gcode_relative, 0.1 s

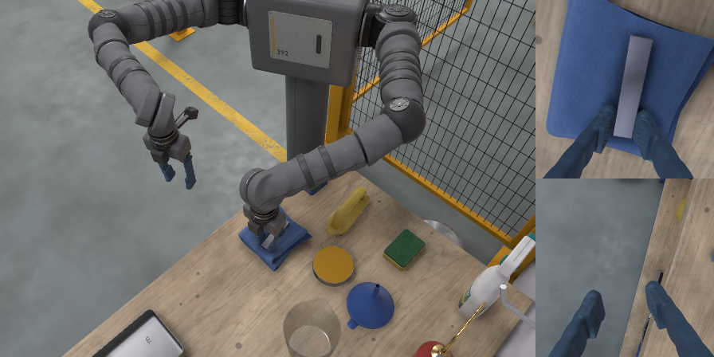R 569 -174 169, 0 0 -100, 9 100 0, 45. L 609 67 34, 0 -1 -100, 32 95 -1, 19. Camera 1100 289 1086, -53 -22 -82, -33 94 -5

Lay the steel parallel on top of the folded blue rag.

T2 G91 G1 X0.1 Y0.1 Z-0.6 A0.5 B0.2 C-0.1 S32.9
